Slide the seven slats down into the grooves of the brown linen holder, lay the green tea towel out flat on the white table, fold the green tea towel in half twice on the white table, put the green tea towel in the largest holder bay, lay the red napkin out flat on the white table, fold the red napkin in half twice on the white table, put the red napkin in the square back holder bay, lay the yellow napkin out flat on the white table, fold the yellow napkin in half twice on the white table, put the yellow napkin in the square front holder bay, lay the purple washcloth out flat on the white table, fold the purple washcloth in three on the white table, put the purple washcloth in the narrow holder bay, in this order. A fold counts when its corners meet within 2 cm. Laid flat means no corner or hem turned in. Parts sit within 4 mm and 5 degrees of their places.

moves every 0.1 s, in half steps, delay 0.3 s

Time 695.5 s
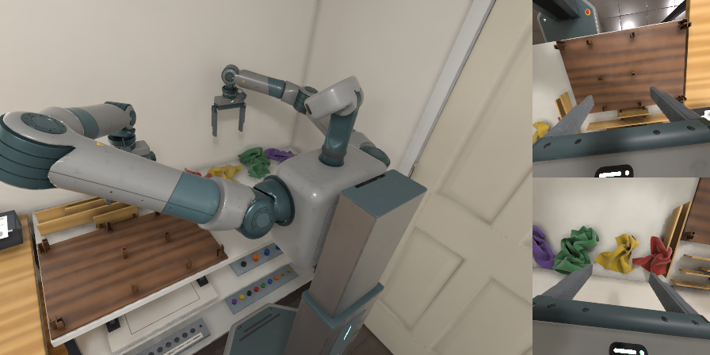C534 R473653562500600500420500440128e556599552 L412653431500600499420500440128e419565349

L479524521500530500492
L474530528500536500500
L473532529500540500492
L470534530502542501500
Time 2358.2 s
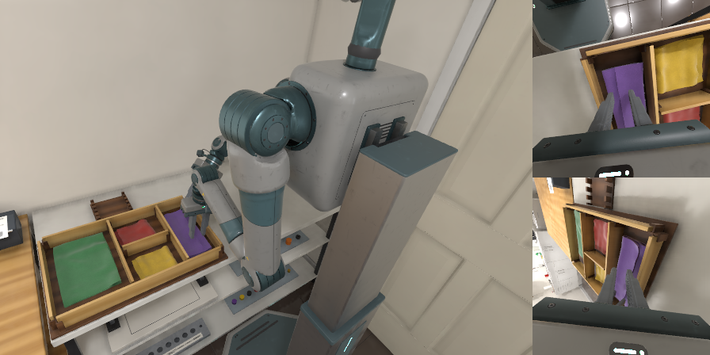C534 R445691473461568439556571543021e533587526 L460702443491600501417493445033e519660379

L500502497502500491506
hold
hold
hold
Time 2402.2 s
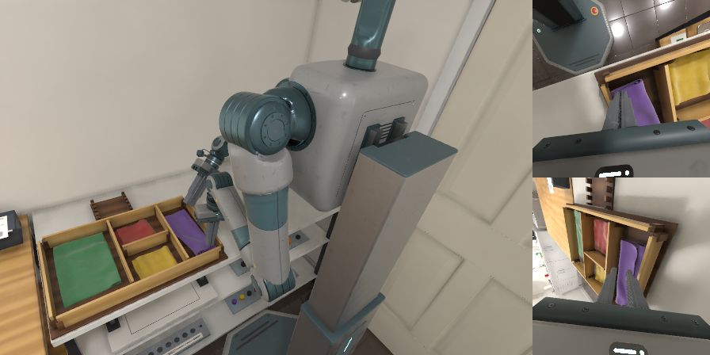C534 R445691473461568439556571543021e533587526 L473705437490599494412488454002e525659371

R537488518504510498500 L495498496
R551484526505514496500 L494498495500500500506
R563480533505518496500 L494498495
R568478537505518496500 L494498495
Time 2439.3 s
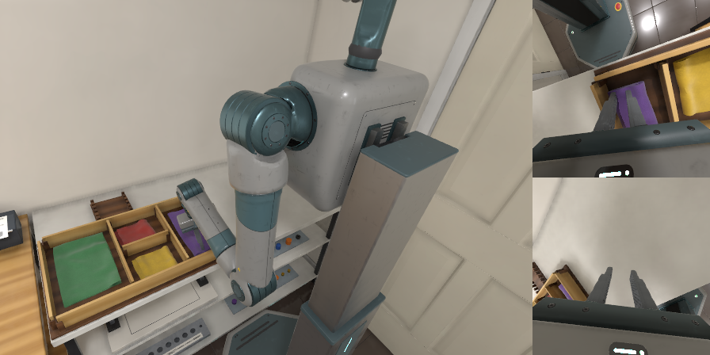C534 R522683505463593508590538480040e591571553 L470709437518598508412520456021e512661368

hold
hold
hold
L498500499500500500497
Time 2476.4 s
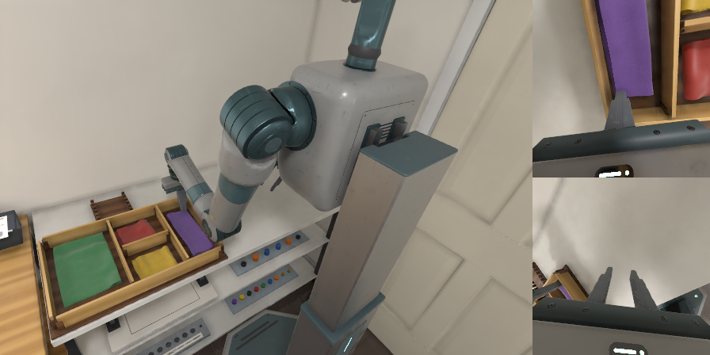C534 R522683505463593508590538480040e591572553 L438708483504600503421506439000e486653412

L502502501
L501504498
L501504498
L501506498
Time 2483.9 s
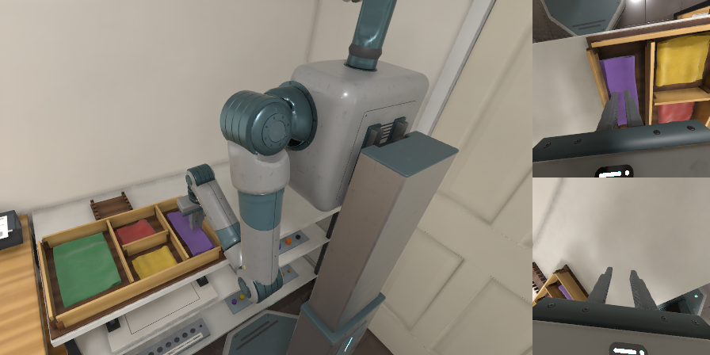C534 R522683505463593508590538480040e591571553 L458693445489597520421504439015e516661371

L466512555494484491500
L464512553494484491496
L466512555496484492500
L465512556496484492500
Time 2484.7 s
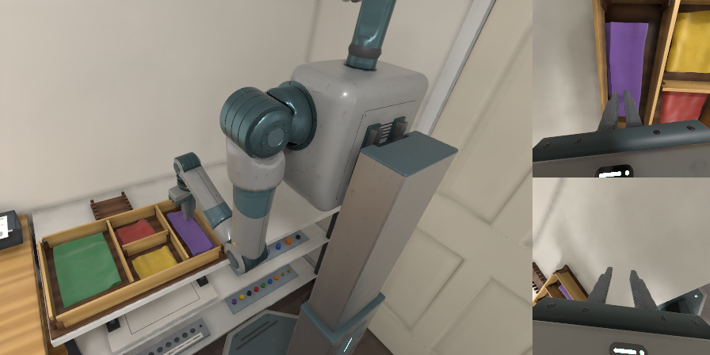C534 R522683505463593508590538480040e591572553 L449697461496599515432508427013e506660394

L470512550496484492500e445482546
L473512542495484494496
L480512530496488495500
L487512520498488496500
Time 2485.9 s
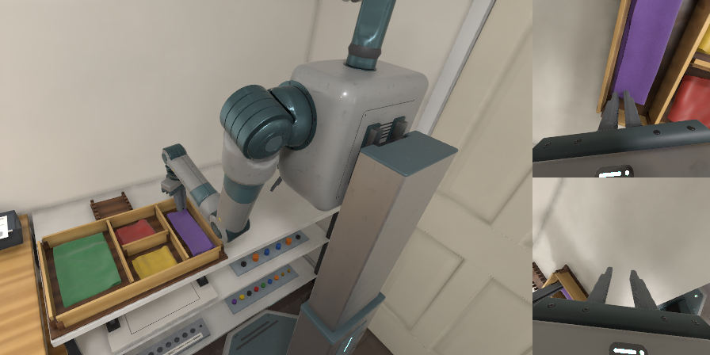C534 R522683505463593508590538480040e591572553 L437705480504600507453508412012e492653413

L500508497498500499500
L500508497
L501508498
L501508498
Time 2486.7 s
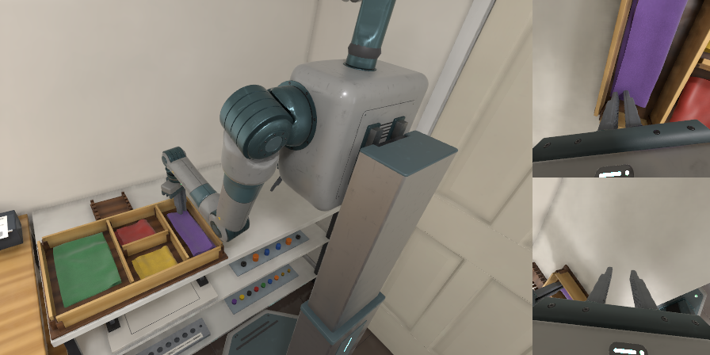C534 R522683506463593508590538480040e591572553 L437709481504600507454508412012e491653414

hold
L502502501
hold
L502500501500500500504
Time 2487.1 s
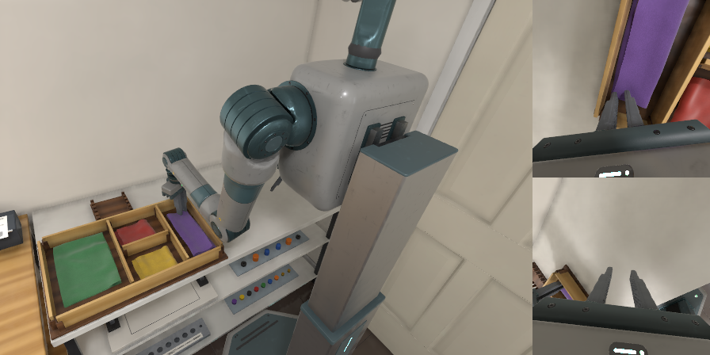C534 R522683505463593508590538480040e591572553 L437709481504600507454508412016e492653413

L502500501
hold
L502500501
L502500501501500498500
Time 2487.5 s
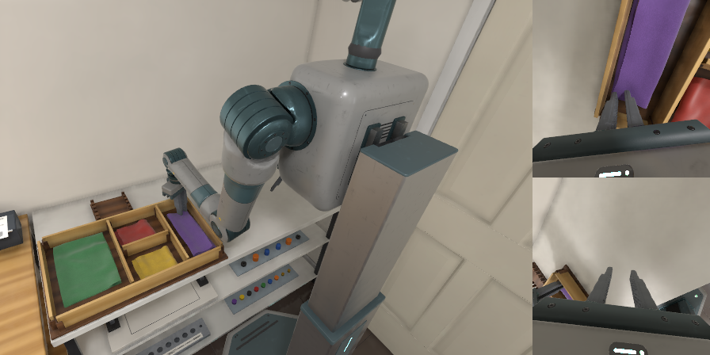C534 R522683505463593508590538480040e591572553 L437710481504600507454508412020e492653413

hold
L501500498501500498504
hold
L500500497500500500497
hold
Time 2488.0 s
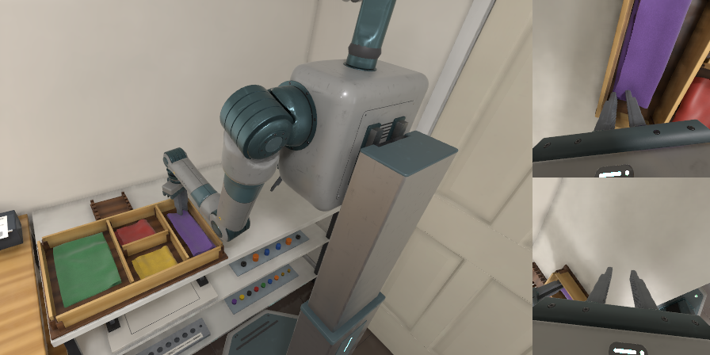C534 R522683505463593508590538480040e591572553 L437710481504600507454508412020e492653414

hold
hold
hold
hold
hold
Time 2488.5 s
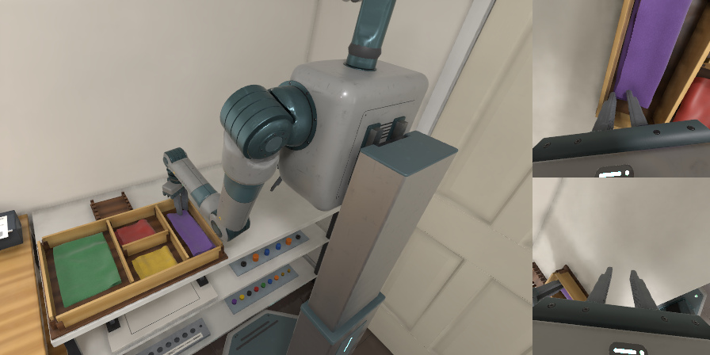C534 R522683505463593508590538480040e591572553 L437710482504600507454508412021e492653414

hold
L500498497500500500497
L500498497500500500496
hold
L500500497
L498500496499498502497
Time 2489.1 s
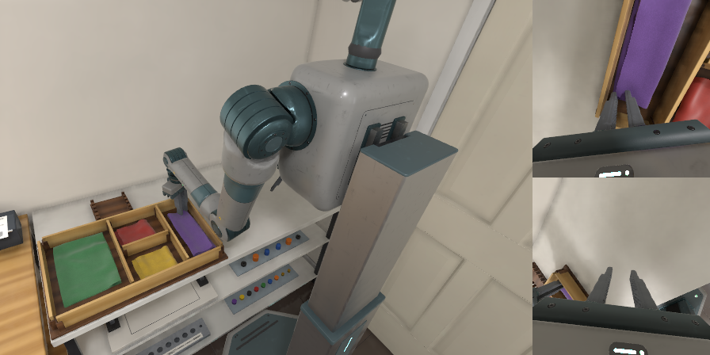C534 R522683505463593508590538480040e591572553 L437710481504600507454508412018e492653414

L499500494499498502509
hold
hold
hold
L500500497500500500497
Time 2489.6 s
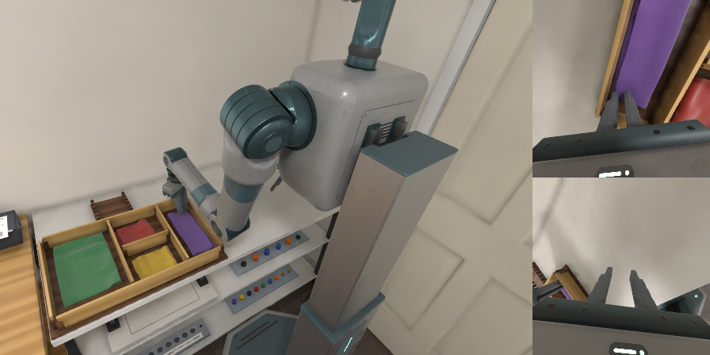C534 R522683505463593508590538480040e591572553 L437710481504600506454507411014e492653414

hold
L500498497
hold
hold
L500500497
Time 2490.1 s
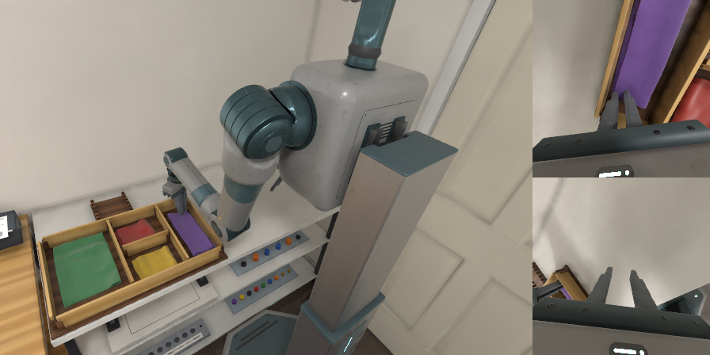C534 R522683505463593508590538480040e591572553 L437709481503600506455507411013e492653414

L500500497500500500504
hold
hold
L500500497500500500497
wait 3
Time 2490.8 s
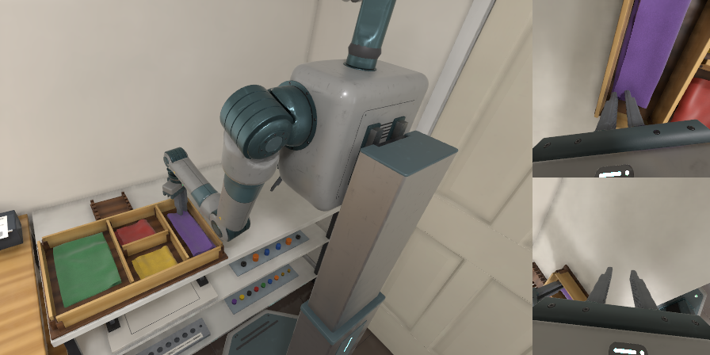C534 R522683505463593508590538480040e591572553 L437709481503600506455506411017e492653414

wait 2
L500498497501500498505
hold
L500498500503502500497
L500500500503502500500
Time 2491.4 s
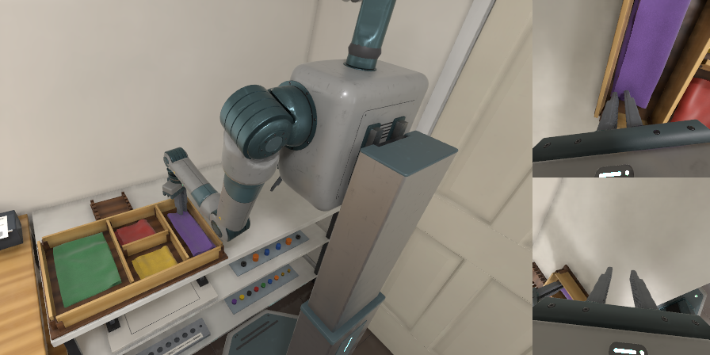C534 R522683505463593508590538480040e591572553 L437710481503600505455506411016e492653414

L500500500
L500500500501500498504
L502500501500500500500
L500500500496500502500
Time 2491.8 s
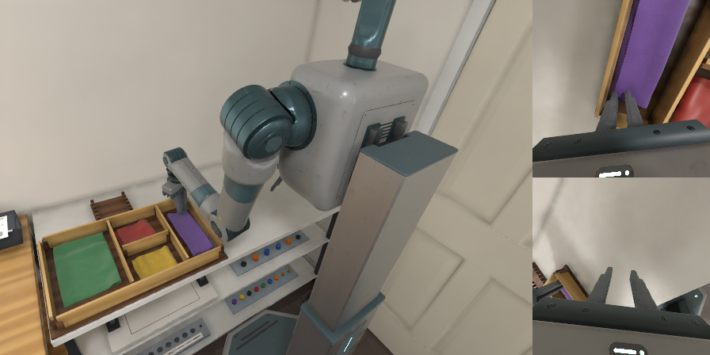C534 R522683505463593508590538480040e591572553 L437709481504600506454507412016e492653414

L500500500494500505500
L500500500491500506500
L500500500490500507500
L501502498488500506500
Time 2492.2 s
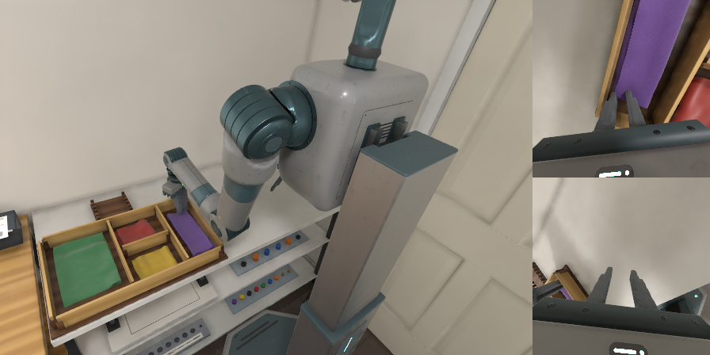C534 R522683505463593508590538480040e591572553 L437710481503600505454506412020e492653414

L500502497488500506497
L500502497492500504508
L500502497495500504490
hold
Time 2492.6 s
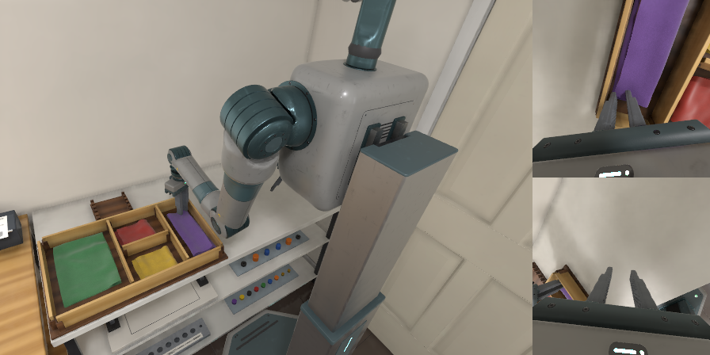C534 R522683505463593508590538480040e591572553 L437710481500600499454499411020e491652416

L500500497
L500500497500500500511
L500500497500500500509
hold
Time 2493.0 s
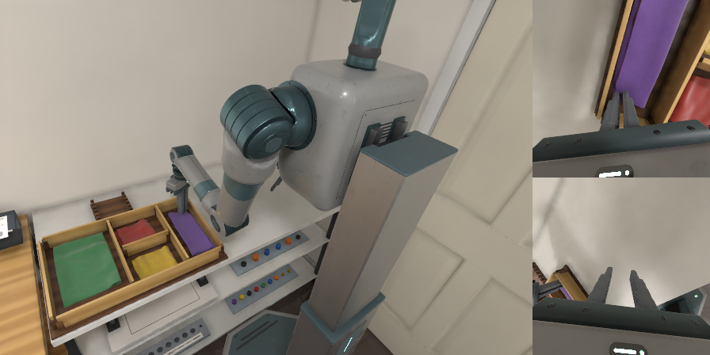C534 R522683505463593508590538480040e591572553 L437710481498600495454495411008e491651417

hold
hold
L500500497500500500497
L498500496501500498496
hold
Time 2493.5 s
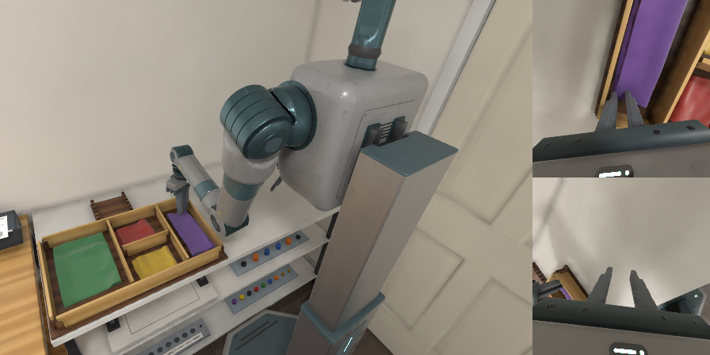C534 R522683505463593508590538480040e591572553 L437710481498600495454494411017e491651417

hold
L499500494
hold
hold
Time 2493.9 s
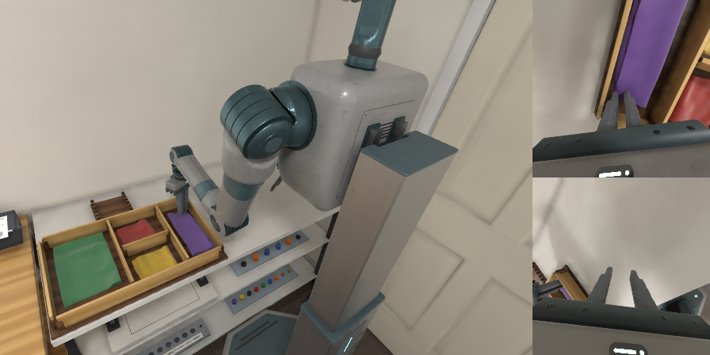C534 R522683505463593508590538480040e591572553 L437710481498600495454495411013e491651417

hold
L498500496500500500497
L498500496499500502508
hold
L498500496500500500497
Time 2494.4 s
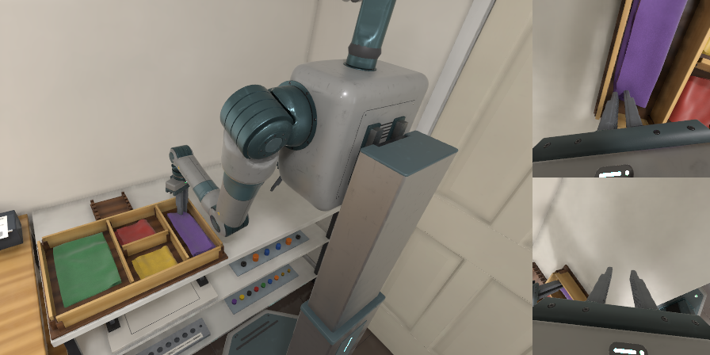C534 R522683506463593508590538480040e591572553 L437710481498600495454495411013e491652417

L498500496500500500500
L498500496500500500503
L499500494
L499500494
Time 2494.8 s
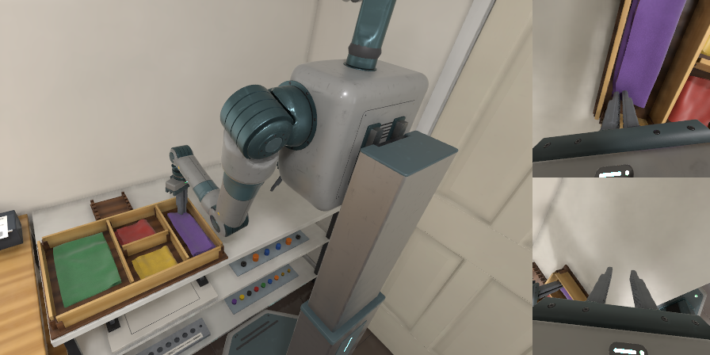C534 R522683505463593508590538480040e591572553 L437710481498600495454494411007e491652417

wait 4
L500500497502500501505
L501498498503500500500
L501496498504500498500
L501494498504502498497
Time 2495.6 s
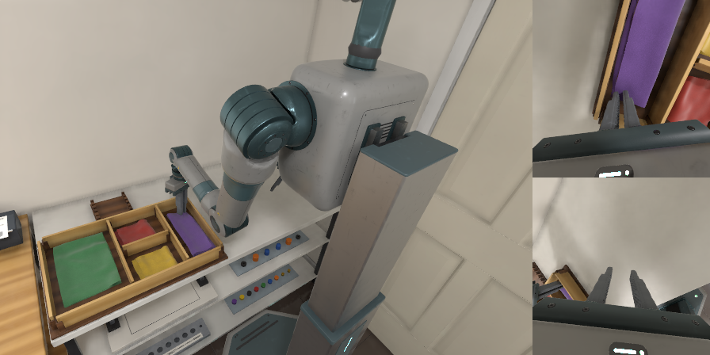C534 R522683505463593508590538480040e591572553 L436710480498600495454494411009e491652417

L501494498504502498500
L500490500507502498500
L500486500507504498500
L501482498507504498500
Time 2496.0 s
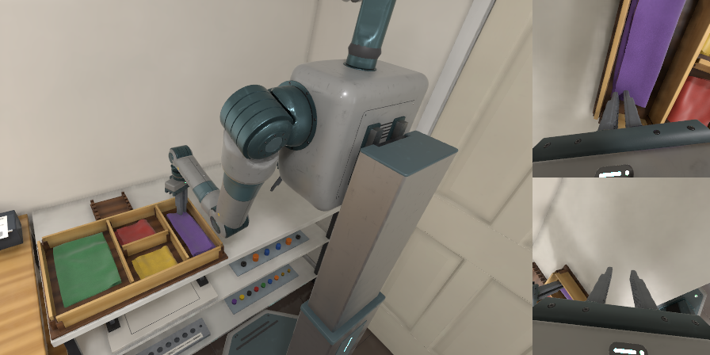C534 R522683505463593508590538480040e591572553 L437710480498600496454496411012e491652416

L501482498505506496500
L501480496504506498505
L500482493506508499500
L501484488506510499500
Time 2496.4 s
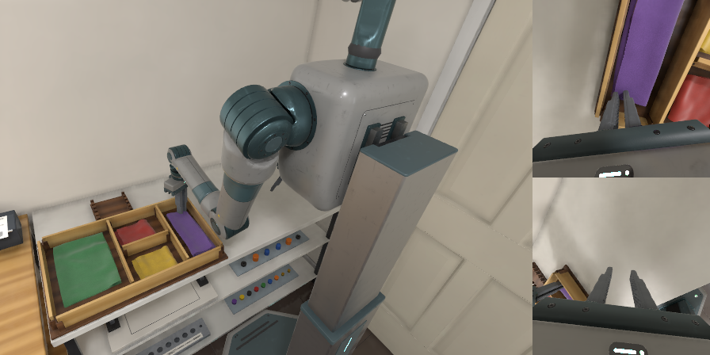C534 R522683505463593508590538480040e591572553 L437708480499600500452500412011e491652415

L502486484506514502494
L501486478506516502500
L503488477506518505493
L501488476506518505500
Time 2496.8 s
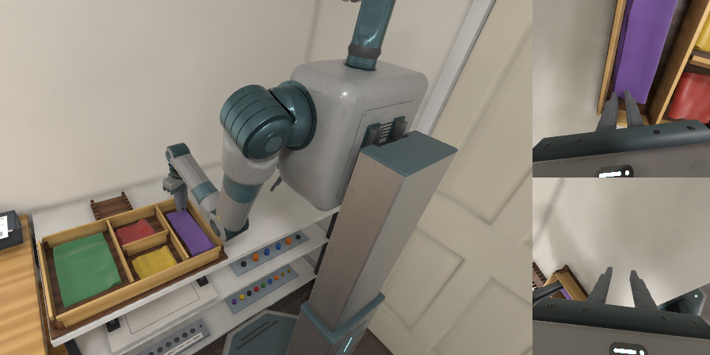C534 R522683506463593508590538480040e591572553 L437705480500600502449502414016e491653413

L504488475506518505500
L504488475506518505500
L504486475506518505500
L504488475506516505500
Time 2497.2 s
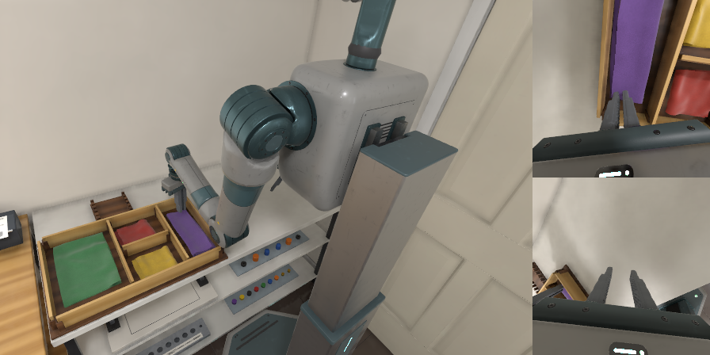C534 R522683505463593508590538480040e591572553 L437703477498600506440504420008e492655408

L504486475506518505492
L502488474506518505500
L502488474506518505500
L503488477508516503500
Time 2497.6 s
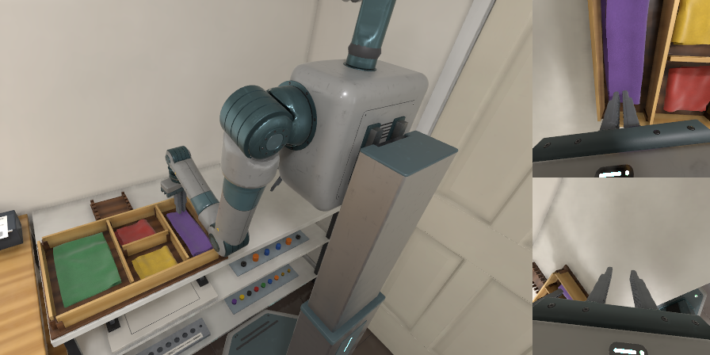C534 R522683505463593508590538480040e591572553 L438701473496599510432505427008e492657402

L504490478506516505500
L502490481505512504500
L501494486503510502500
hold
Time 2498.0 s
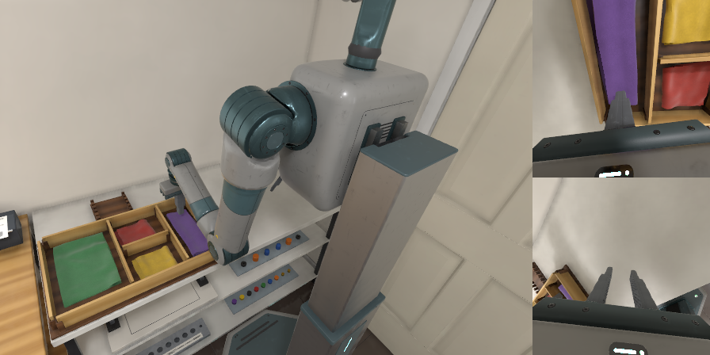C534 R522683505463593508590538480040e591572553 L438699469495599514425505435000e493659395

hold
L501498498
L501498498502500501500
hold
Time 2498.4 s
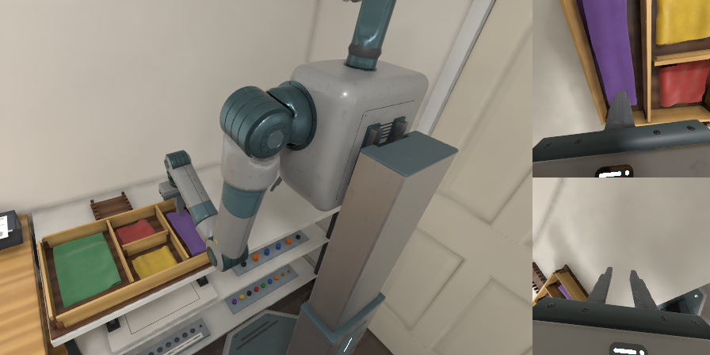C534 R522683505463593508590538480040e591572553 L439698467494598517421505439000e492659391

hold
hold
L497496500499504502500
L494492505498510503514
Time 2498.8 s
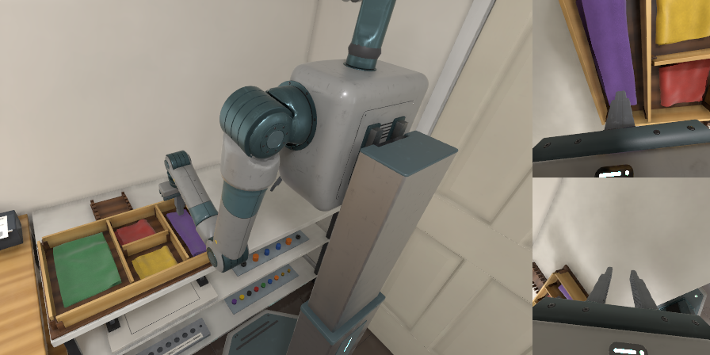C534 R522683505463593508590538480040e591572553 L439698467493598518420506440000e493660391

L487486513495520504508
L483480522492530507512
L478476526491536508500
L477476527490540510504
L475478529491542508500
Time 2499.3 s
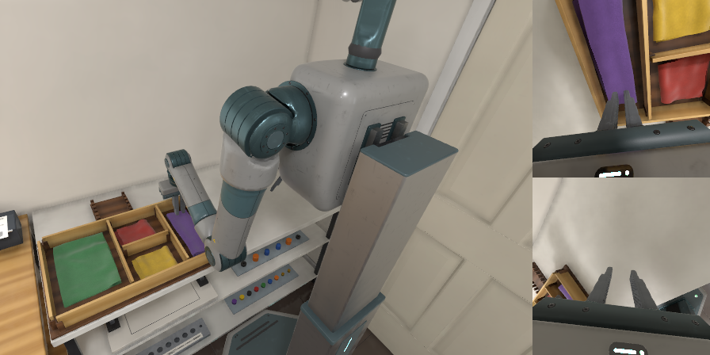C534 R522683505463593508590538480040e591572553 L438697468493598517417504444013e490659392

L479480531492542507504
L480486533494542505500
L485490533495544504504
L485494533495544504500
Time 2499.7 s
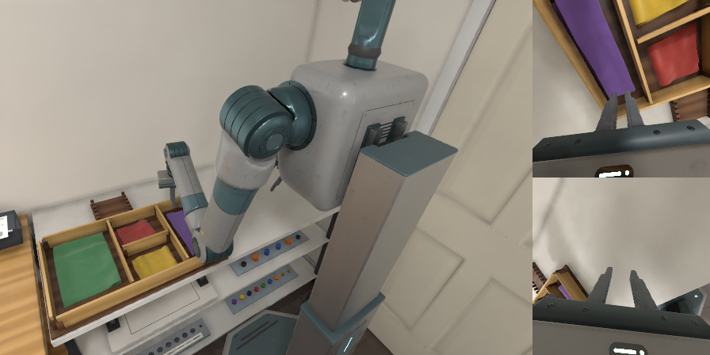C534 R522683505463593508590538480040e591572553 L434694473491599513407496464016e481657395

L486496535496544502504
L486498535496544502500
L486498535496544502504
L488498536496544502500
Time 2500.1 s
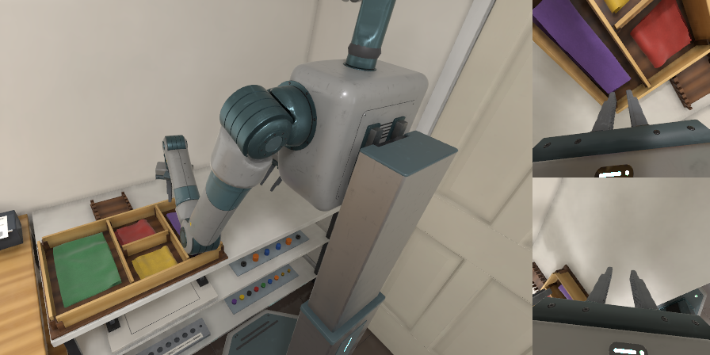C534 R522683505463593508590538480040e591572553 L431692479492599511401493488024e471654399

L486498535496544502504
L486498535496544502500
L487498533496542502504
L487498533496542502500
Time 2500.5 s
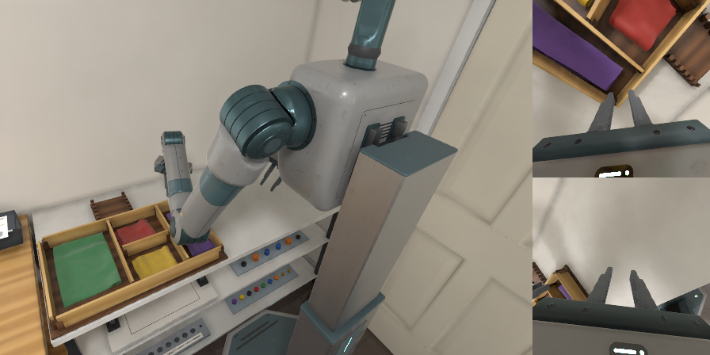C534 R522683505463593508590538480040e591572553 L429692485493599510401492514032e464650402

L486498535496544502504
L486498535496544502500
L487498533496544502504
L487496533496542502500
